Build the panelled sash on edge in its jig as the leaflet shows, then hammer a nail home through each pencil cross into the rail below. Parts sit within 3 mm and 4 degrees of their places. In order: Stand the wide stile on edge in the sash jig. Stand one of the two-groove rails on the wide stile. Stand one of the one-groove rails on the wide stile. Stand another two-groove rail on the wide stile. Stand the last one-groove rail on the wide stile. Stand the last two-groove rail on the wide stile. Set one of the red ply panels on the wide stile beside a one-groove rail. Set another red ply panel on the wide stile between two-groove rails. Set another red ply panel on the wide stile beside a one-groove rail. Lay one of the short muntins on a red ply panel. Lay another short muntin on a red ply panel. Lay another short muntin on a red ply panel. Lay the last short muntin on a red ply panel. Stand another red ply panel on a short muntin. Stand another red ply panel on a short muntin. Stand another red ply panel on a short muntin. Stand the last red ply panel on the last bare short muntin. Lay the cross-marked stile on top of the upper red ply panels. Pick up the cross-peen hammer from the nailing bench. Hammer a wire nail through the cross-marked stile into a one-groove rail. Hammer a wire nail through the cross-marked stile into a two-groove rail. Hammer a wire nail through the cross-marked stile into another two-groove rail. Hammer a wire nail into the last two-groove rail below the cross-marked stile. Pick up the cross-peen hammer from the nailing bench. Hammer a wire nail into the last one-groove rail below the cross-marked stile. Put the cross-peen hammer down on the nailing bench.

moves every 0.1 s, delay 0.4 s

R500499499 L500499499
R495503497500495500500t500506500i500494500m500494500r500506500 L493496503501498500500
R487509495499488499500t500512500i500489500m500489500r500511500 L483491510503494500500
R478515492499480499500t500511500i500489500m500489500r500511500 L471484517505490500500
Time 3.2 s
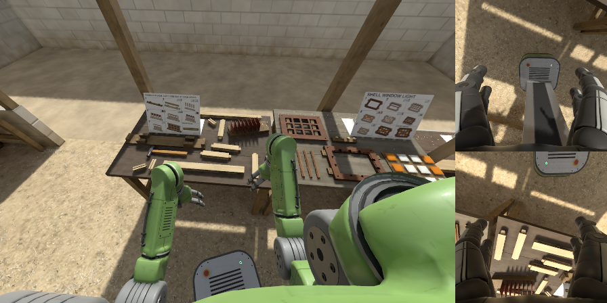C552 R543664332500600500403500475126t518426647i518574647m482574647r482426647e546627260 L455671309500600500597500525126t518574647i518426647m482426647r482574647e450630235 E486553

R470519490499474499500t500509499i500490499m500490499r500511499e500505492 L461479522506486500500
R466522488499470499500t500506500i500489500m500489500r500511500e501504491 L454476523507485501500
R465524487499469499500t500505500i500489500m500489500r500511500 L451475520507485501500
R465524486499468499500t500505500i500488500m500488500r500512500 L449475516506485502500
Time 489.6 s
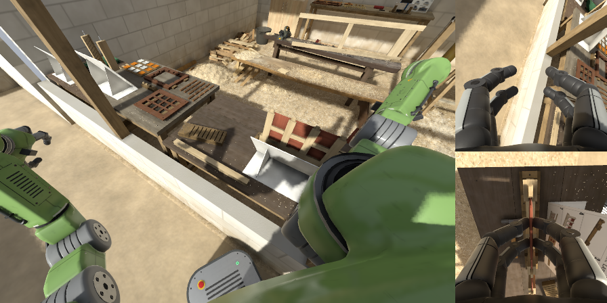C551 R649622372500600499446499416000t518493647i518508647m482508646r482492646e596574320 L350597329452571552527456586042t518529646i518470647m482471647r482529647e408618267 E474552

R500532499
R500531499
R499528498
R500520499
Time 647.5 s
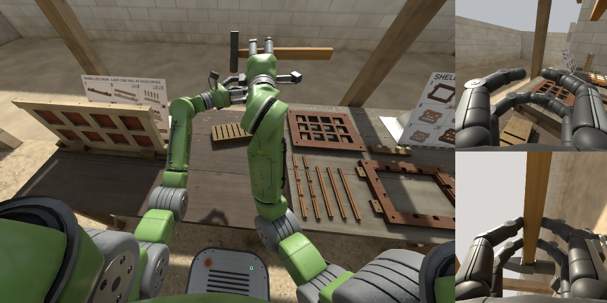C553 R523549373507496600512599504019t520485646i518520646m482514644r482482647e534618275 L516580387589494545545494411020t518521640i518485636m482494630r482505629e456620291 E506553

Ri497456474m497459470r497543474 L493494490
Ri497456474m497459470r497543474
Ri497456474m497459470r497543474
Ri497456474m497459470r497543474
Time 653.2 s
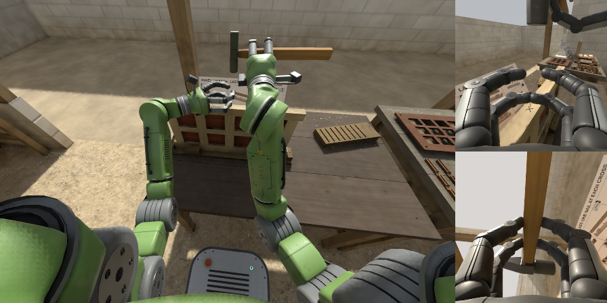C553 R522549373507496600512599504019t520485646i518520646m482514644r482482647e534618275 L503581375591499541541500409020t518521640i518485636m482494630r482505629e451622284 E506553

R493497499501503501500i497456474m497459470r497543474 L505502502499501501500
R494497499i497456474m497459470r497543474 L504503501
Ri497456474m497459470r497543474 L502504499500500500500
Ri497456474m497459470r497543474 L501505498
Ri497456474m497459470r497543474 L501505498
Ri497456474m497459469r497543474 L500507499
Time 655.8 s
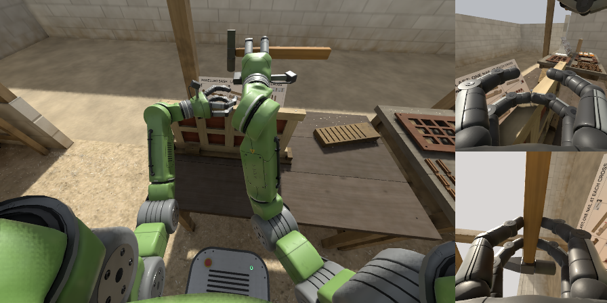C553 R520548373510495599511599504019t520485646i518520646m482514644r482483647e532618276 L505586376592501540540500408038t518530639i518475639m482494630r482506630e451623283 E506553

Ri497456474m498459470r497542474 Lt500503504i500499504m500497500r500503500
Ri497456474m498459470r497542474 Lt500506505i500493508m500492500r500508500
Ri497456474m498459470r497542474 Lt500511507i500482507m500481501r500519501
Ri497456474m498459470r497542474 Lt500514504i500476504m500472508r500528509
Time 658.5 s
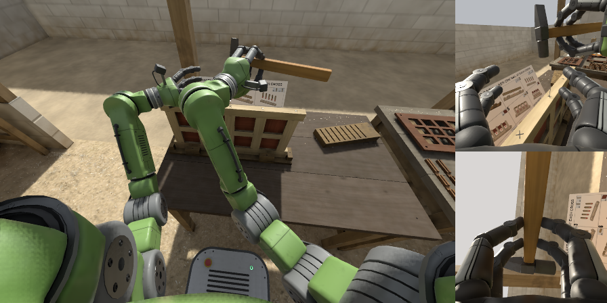C553 R519554370560502580511599490019t520485646i518520646m482514644r482483647e516609280 L477569377585498553553510416094t518555647i518445646m482445647r482555647e442618286 E506553

R499496495i497456474m498459471r497542474 L463470507506491501500
Ri497456474m498459471r497542474 L471476506505493501500
Ri497456474m498459471r497542474 L479483503504494501500
Ri497456474m498459471r497542474 L489491501
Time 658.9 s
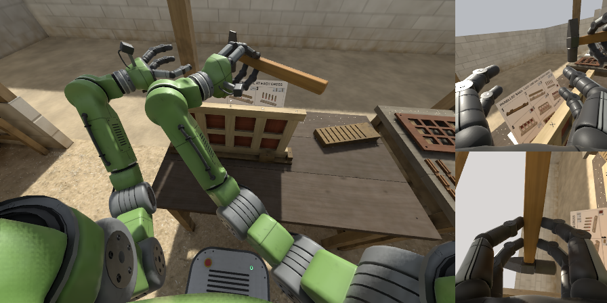C553 R515549363574495567511599495019t520485646i518520646m482514644r482483647e509604281 L458555381577496564563520425094t518555647i518445646m482445647r482555647e434611291 E506553

Ri497456474m498459471r497542474 L497496499
Ri497456474m498459471r497542474
Ri497456474m498459471r497542474
Ri497456474m498459471r497542474
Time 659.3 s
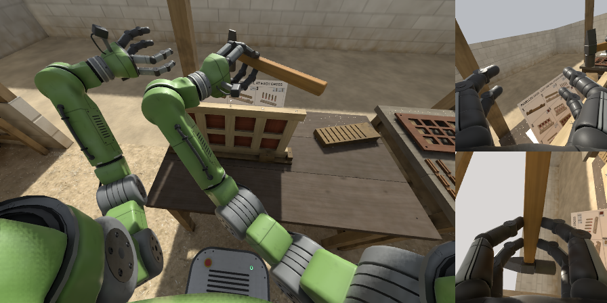C553 R515549362574495567511599495019t520485646i518520646m482514644r482483647e509604281 L448548383572493569568525431094t518555647i518445646m482445647r482555647e429607293 E506553

Ri497456474m498459471r497542474
R502499498i497456474m498459471r497542474 L502499498
Ri497456474m498459471r497542474
Ri497456474m498459471r497542474
Ri497456474m498459471r497542474
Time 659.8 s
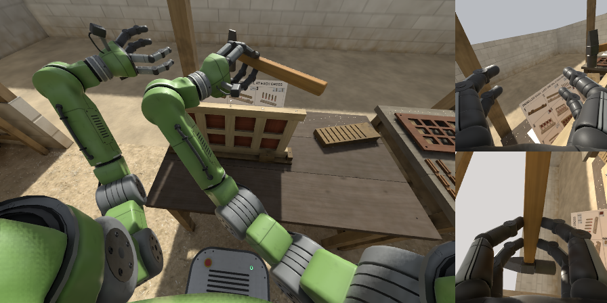C553 R515549362574495567511599495019t520485646i518520646m482514644r482483647e509604281 L449548383572493569568525431094t518555647i518445646m482445647r482555647e429607293 E506553

Ri497456474m498459471r497542474
Ri497456474m498459471r497542474
R497502493i497456474m498459471r497542474
R489510485501499501500i497456474m498459471r497542474
R494554490i497456474m498459471r497542474
R510614507501499500500i497456474m498459471r497542474
R514582510i498456474m498459471r497543474
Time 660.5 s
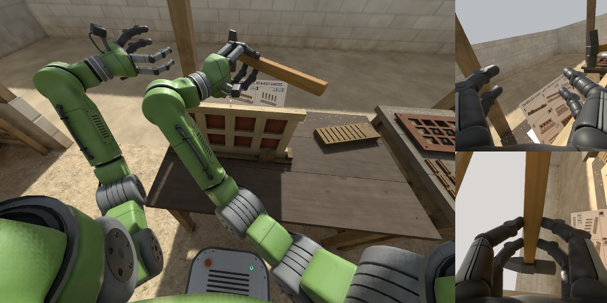C553 R515549362574495567511599495019t520485646i518520646m482514644r482483647e509604280 L449548383572493569568525431094t518555647i518445646m482445647r482555647e430607293 E506553

R500472496i498456474m498459471r497543474
R486405485i498457474m498461472r497545472
R485411482i498456474m498459471r497542474
R493459490i498456474m498459472r497542474
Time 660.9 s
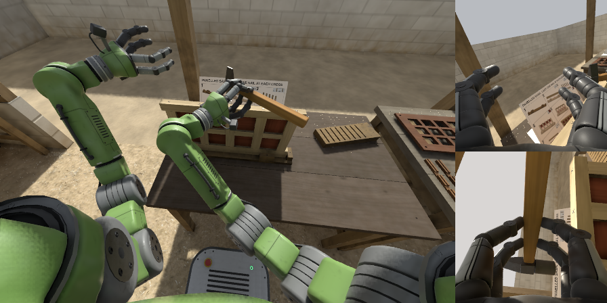C553 R516579362573494568512599497019t521485646i518520646m482513643r482481647e518621272 L449548384572493569568525431094t518555647i518445646m482445647r482555647e430607293 E506553

R502500498i498456474m498459472r497542474
R512561509i498456474m498459472r497542474
R521621519i498456474m498459472r497542474
R515583512i498456474m498459472r498542474
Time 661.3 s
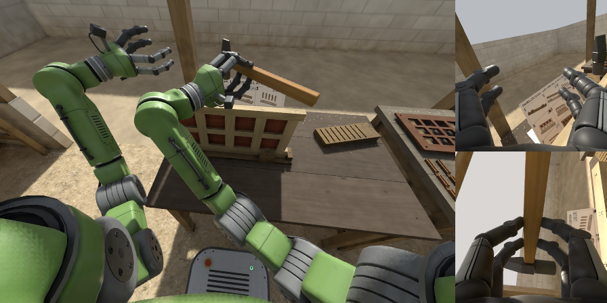C553 R511549357573495568511599496019t520485646i518520646m482514644r482483647e508605278 L449548383572493569568525431094t518555647i518445646m482445647r482555647e430607293 E506553

R497472493i498456474m498459472r498542474
R484404483i498457474m498461472r498546471
R485410483i498457474m498459471r498542473
R494458491i498456474m498459471r498543473
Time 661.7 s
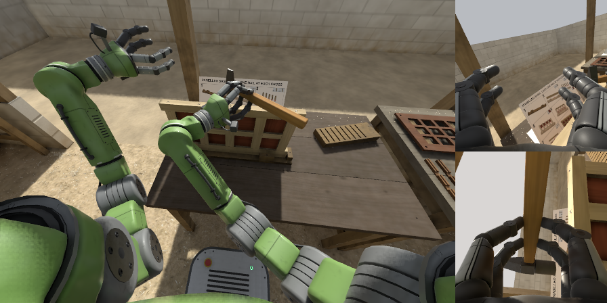C553 R516581362573494568512599497019t521485646i518520646m482512643r482481648e518622272 L449548383572493569568525431094t518555647i518445646m482445647r482555647e429607293 E506553

R502498498i498456474m498459471r498543473
R512558509i498456474m498459472r498543473
R521619518i498457474m498459472r498543473
R515583511i498456474m498459472r498543473
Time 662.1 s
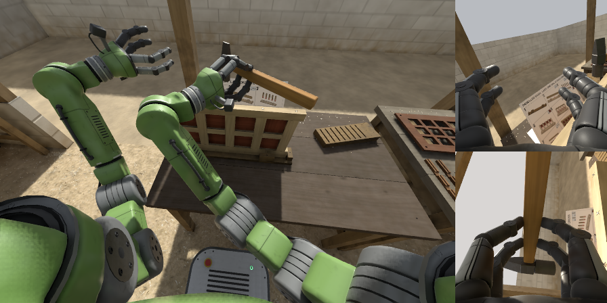C553 R511551357573495568511599496019t520485646i518520646m482514644r482483647e508606278 L449548383572493569568525431094t518555647i518445646m482445647r482555647e430607293 E506553

R497472494i498456474m498459472r498543473
R484402483i498457474m498461472r498546471
R485406482i498456474m498459471r498542473
R493455490i498456474m498459471r498543473
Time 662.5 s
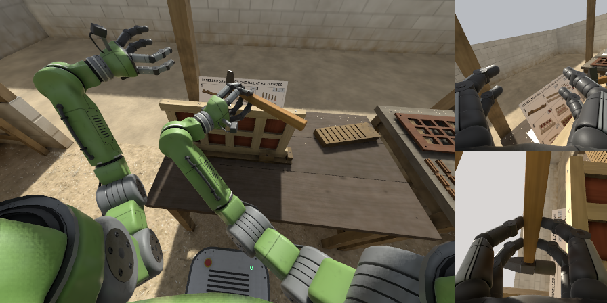C553 R516582362573494568512599496019t521485646i518520646m482512643r482481648e518622271 L449548383572493569568525431094t518555647i518445646m482445647r482555647e429607293 E506553

R502498499i498456474m498459471r498543473
R512561510i498456474m498459472r498543473
R521621519i498456474m498459472r498543473
R515584511i498456474m498459472r498543473
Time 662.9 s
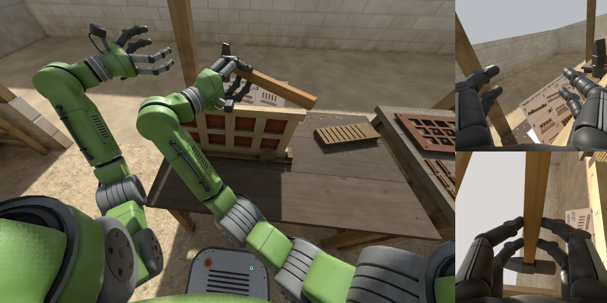C553 R511551357574495568511599496019t520485646i518520646m482514644r482483647e508606278 L449548383572493569568525431094t518555647i518445646m482445647r482555647e430607293 E506553

R497471493i498456474m498459472r498543473
R484402483i498459476m498463474r498544472
R485405482i498458475m498461473r498541474
R493453490i498458474m498461472r498542473
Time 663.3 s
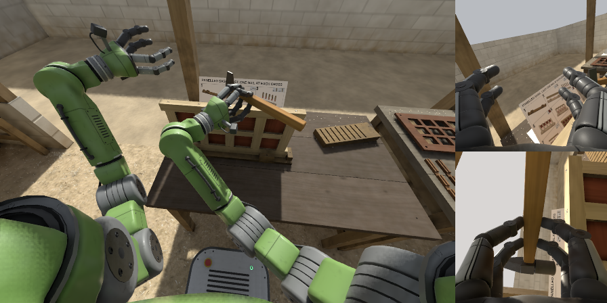C553 R516583362573494568512599496015t521487645i518518645m482511643r482482647e518623271 L449548383572493569568525431094t518555647i518445646m482445647r482555647e429607293 E506553

R503498499i498457474m498461472r498542473
R513562510i498457474m498461473r498542473
R521622519i498457474m498460473r498542473
R514585511i498457474m498460473r498542473
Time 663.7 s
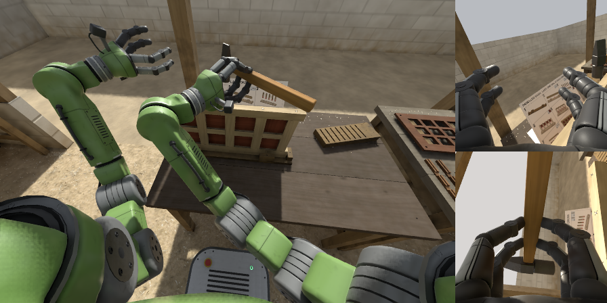C553 R511551357574495568511599496017t520486646i518519646m482513643r482483647e508607278 L449548383572493569568525431094t518555647i518445646m482445647r482555647e430607293 E506553

R497472493i498456473m498460472r498542473
R484402483i498458475m498464475r498546471
R485401482i498458474m498461473r498542473
R493452490i498457474m498461473r498542473
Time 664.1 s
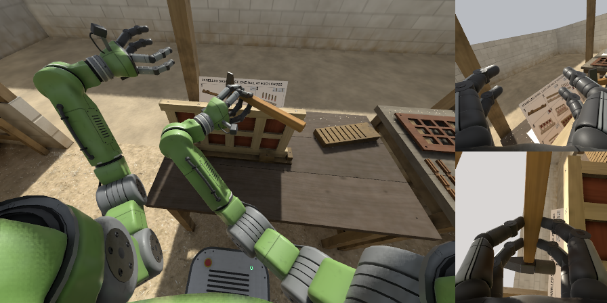C553 R516584362573494568511599497015t521487645i518518646m482510643r482482647e518623271 L449548383572493569568525431094t518555647i518445646m482445647r482555647e429607293 E506553

R503499499i498457473m498461473r498542473
R513564510i498457474m498461474r498543473
R522623519i498457473m498461473r498543473
R515585511i498456473m498461473r498543473
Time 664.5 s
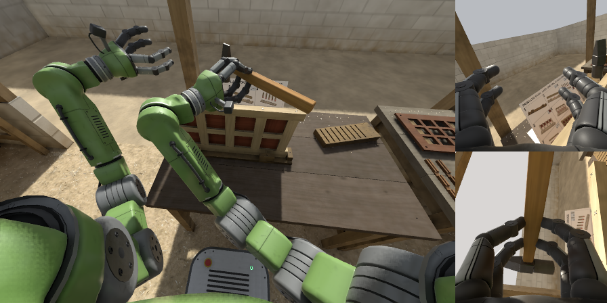C553 R511552357574495568511599496016t520487645i518519646m482513643r482483647e508607278 L449548383572493569568525431094t518555647i518445646m482445647r482555647e430607293 E506553

R497472493i498456473m498460473r498543473
R483402483i498458475m498465475r498547470
R484400482t499529482i498458474m498461474r498542473
R493450490i498457474m498462474r498543472e485469507 Le500501501
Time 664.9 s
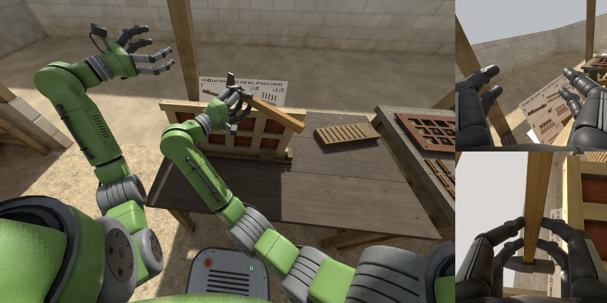C553 R516584362573494568511599497015t521487645i518518646m482510642r482481648e519623271 L449548383572493569568525431094t518555647i518445646m482445647r482555647e429607293 E506553

R503500499i498457474m498461474r498543473
R513566510i498457474m498461474r498543472
R522624519i498457474m498461474r498543472
R515585512i498457474m498461474r498544472
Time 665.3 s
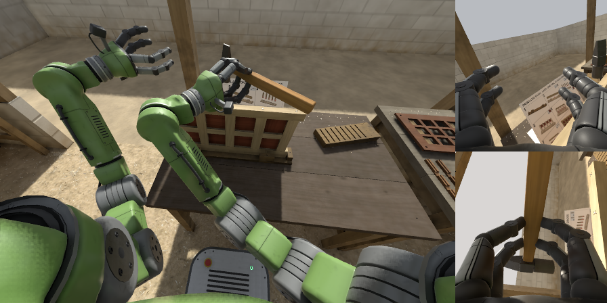C553 R510552357574495568511599496016t520487645i518519646m482513643r482483647e508607277 L449548383572493569569524431094t518555647i518445646m482445647r482555647e430608293 E506553

R497471494i498457473m498460473r498543472
R483402483i498458474m498466476r498548469
R484396481t499529483i498458474m498462474r498543472
R491438488i498457473m498462474r498544471
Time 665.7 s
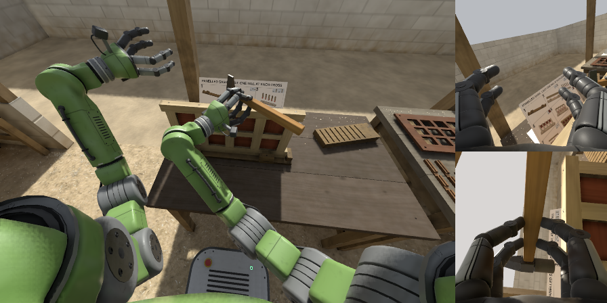C553 R516585362573494568512599496016t520487645i518518646m482510643r482481648e517620272 L449549384572493569568525431094t518555647i518445646m482445647r482555647e429608293 E506553

R499471494i498457473m498462474r498544471
Ri498457473m498462474r498544471
Ri498456473m498461474r498544471
Ri498456473m498461474r498544471 Li500501500
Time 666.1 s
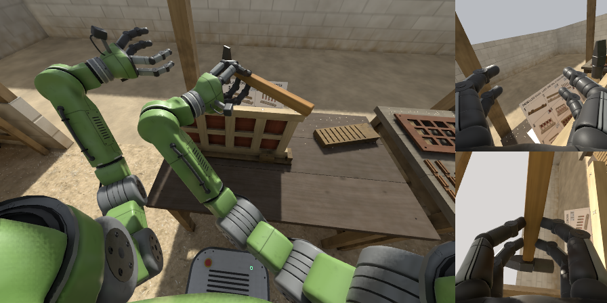C553 R510551357574495568511599496016t520487645i518519646m482513643r482483647e508606277 L449549383572493569568525431094t518555647i518445646m482445647r482555647e430608293 E506553

R503501504499497501500i498456473m498460474r498544472 L500491497t500495500i500507500m500506500r500494500
R508506513496492502500i498455472m498460473r498544471 L500478498t500489500i500512499m500512499r500489499
R514510524493486503500i498455472m498460473r498544471 L502464498t500489499i500512496m500512498r500489498
R517513531491481503500i498455472m498460474r498544471 L503453499t500492498i500513491m500512492r500488492
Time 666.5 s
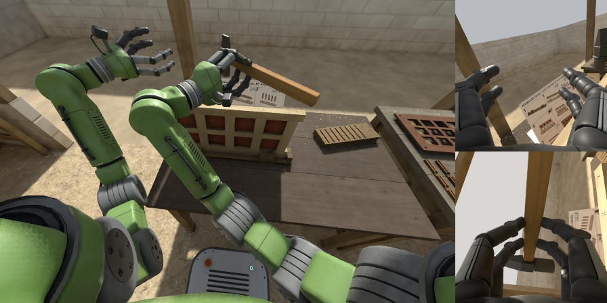C553 R510550356573495568511599496018t520486645i518520646m482514643r482483647e507606277 L449549383572493569568525431094t518555647i518445646m482445647r482555647e429608293 E506553

R515510531492476503500i498455472m498460474r498544471 L502447498t500496497i500514486m500513485r500487485
R512505526495474503500i498455472m498460474r498544471 L501444498t500496495i500512488m500512487r500488487
R507496519500473502500i498455472m498460474r498544471 L500443497t500494492i500510493m500510492r500489492
R504489512504473501500i498455472m498460474r498544471 L501443497t500489488i500509498m500510498r500490498
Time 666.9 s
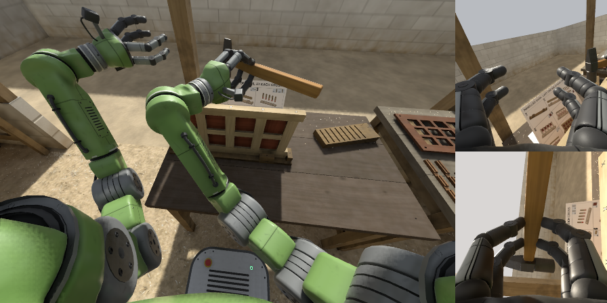C553 R514555366561504579510599488019t520486646i518520646m482514644r482483648e513608278 L449536383572493569568525431067t518543646i518460642m482459644r482542644e427600297 E506553

R502484504507474501500i498455472m498460474r498544471 L501445498t500489490i500511499m500511499r500490499
R502479496509476501500i498455472m498460474r498544471 L501448498t500492494i500512500m500512500r500487500
R501479492509481501500i498455472m498460474r498544471 L501457498t500494498i500505500m500505500r500494500
R501481491508486501500i498455472m498460474r498544471 L501467498t500494500i500505500m500505500r500495500
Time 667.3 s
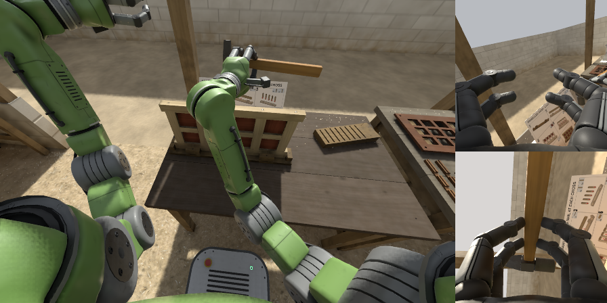C553 R516556375532508594512598487019t520486646i518520646m482514644r482483648e521611279 L449516383572493569568525431048t518537639i518473631m482472631r482528631e424587302 E506553

R500487492506491501500i498455472m498460474r498544471 L501480499t500490500m500504500r500497500
Ri498455472m498460474r498544471 L501491498t500499499i500502499m500502499r500498499
Ri498455472m498460474r498544471 Lt500495497i500510495m500510495r500489495
Ri498455472m498460474r498544471 Lt500498500i500501500m500501500r500499500
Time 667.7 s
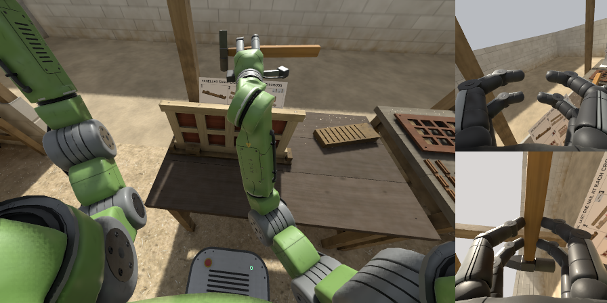C553 R515547375501497600513599503019t520486646i518520646m482514644r482483647e531616278 L449496383572494569568525431025t518525631i518483631m482483631r482517631e421567307 E506553

Ri498455472m498460474r498544471 Lt500494501
Ri498455472m498460474r498544471 Lt500498501i500497502m500497502r500503502
Ri498455472m498460474r498544471 Lt500494497i500507496m500507496r500493496 B502498497
Ri498455472m498460474r498544471 Lt500498499i500502499m500502499r500498499 B506493490
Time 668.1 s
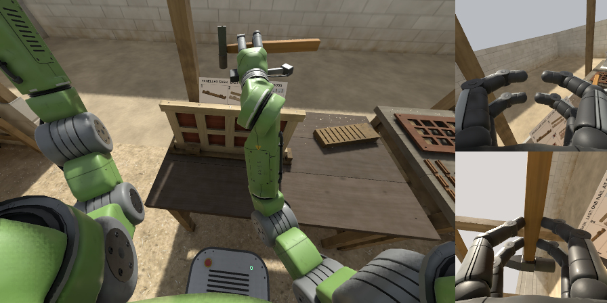C553 R514546374497495600513599506019t520486646i518520646m482514644r482483647e533617278 L449494383572493569568525431014t518519629i518489628m482489628r482511629e421565307 E506553

Ri498455472m498460474r498544471 Lt500499501i500497501m500498501r500502501 B513486479
Ri498455472m498460474r498544471 B520478468
Ri498455472m498460474r498544471 Li500496502 B526470457
Ri498455472m498460474r498544471 B531463449
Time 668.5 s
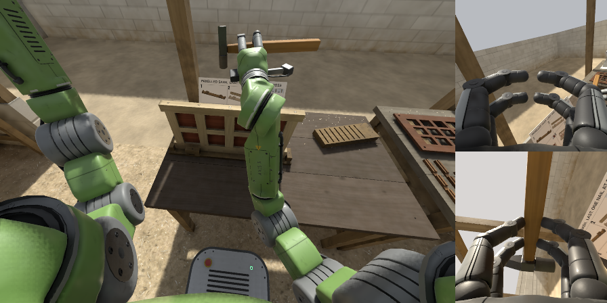C553 R515546374497494600513599506019t520486646i518520646m482514644r482483647e534617278 L449494383572493569568525431006t518513629i518491628m482491628r482509628e423566308 E506553

Ri498455472m498460474r498544471 B535457440
Ri498455472m498460474r498544471 B539453433
Ri498455472m498460474r498544471 L501498497 B541449428
Ri498455472m498460474r498544471 B544445424
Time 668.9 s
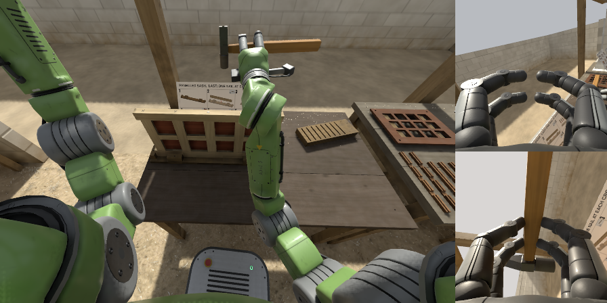C553 R515546374497495600513599505019t520486646i518520646m482514644r482483647e534617278 L450494384572493569568525431012t518514631i518486630m482487630r482513631e423565308 E506553

Ri498455472m498460474r498544471 B545443422
Ri498455472m498460474r498544471 B546443421
Ri498455472m498460474r498544471 B545444421
Ri498455471m498460474r498544470 B544446423
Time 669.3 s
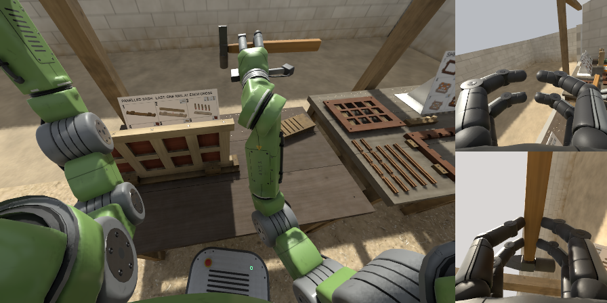C553 R515546374497495600513599506019t520486646i518520646m482514644r482483647e534617278 L449494383572493569568525431012t518514631i518486630m482487630r482513631e423565307 E506553

Ri498455471m498460474r498544470 B541448427
Ri498455471m498460474r498544470 B539452433
Ri498455471m498460474r498544470 B535457440
Rt499530483i498455471m498460474r498544470 B531464448
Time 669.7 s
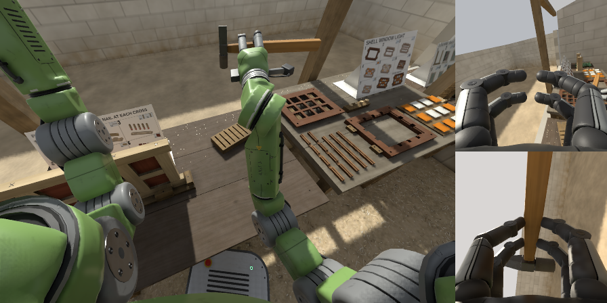C553 R515546373497495600512599506019t520486646i518520646m482514644r482483647e533617277 L449494383572493569568525431012t518514631i518486630m482487630r482513631e421565306 E506553

Ri498455471m498460474r498544470 B525470457
R498497497500500500500i498455471m498460474r498544470 B520477467
Ri498455471m498460474r498544470 B513485478
R498498497i498455471m498460474r498544470 B507493489
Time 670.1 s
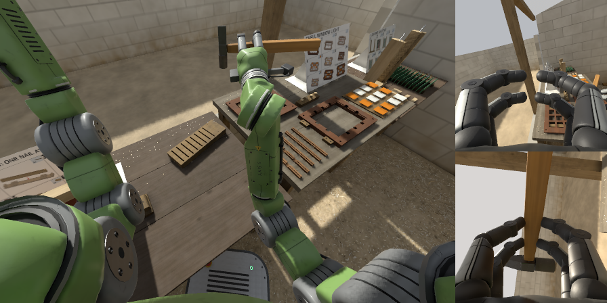C553 R514546373497495600512599506019t520486646i518520646m482514644r482483647e532617277 L448494383572493569568525431012t518514631i518486630m482487630r482513631e420565306 E506553

Ri498455471m498460474r498544470
Ri498455471m498460474r498544470
Ri498455471m498460474r498544470
Ri498455471m498460474r498544470
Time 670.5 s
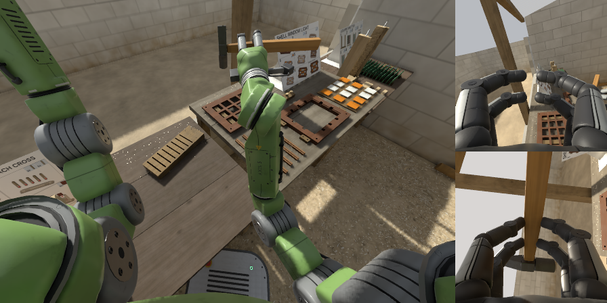C553 R514546373497495600512599505019t520486646i518520646m482514644r482483647e531616277 L448494383572493569568525431012t518514631i518486630m482487630r482513631e420565306 E506553

Ri498455471m498460474r498544470
Ri498455471m498460475r498544470
Ri498455471m498460475r498544470
Ri498455471m498460474r498544470
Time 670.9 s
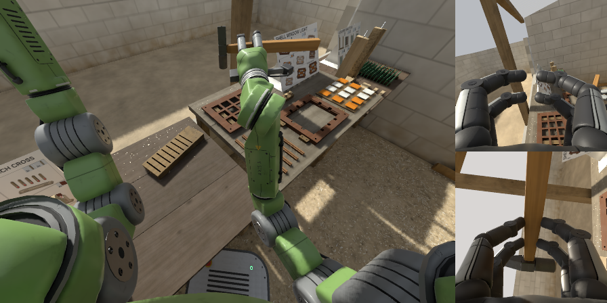C553 R514546374497495600513599505019t520485646i518520646m482514644r482483647e533617278 L448494383572493569568525431012t518514631i518486630m482487630r482513631e422565307 E506553

Ri498455471m498460474r498544470
Ri498455471m498460474r498544470
R501499499i498455471m498460474r498544470 L500503499
R499499500i498455471m498460474r498544470 L496516500499500500500
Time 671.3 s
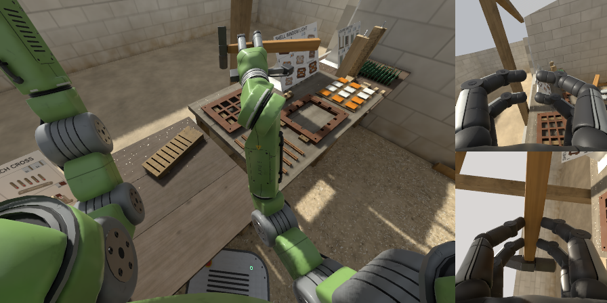C553 R514546374497495600513599505019t520486646i518520646m482515644r482483647e533617278 L449494383572493569568525431012t518514631i518486630m482487630r482513631e421565307 E506553

R496499500i498455471m498460474r498544470 L489531502497500500500
R496499499500500500500i498455471m498460474r498544470 L484545504496501500500
Ri498455471m498460474r498544470 L481554504496501501500
Ri498455471m498460474r498544470 L482559504496501501500
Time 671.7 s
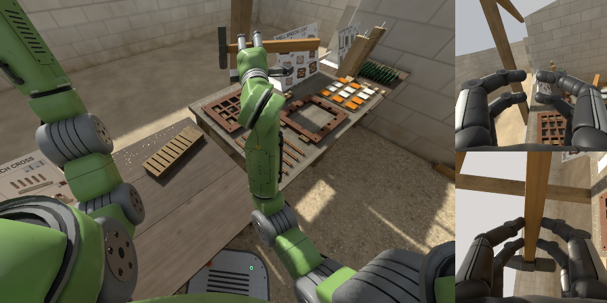C553 R514546374497495600513599505019t520486646i518520646m482515644r482483647e532617278 L448496384572493569568524431012t518514631i518486630m482487630r482513631e421567307 E506553

Ri498455471m498460474r498544470 L485559504496502500500
Ri498455471m498460474r498544470 L487560505496502500500
Ri498455471m498460474r498544470 L489561505496502501500
Ri498455471m498460475r498544470 L490561506496501501500
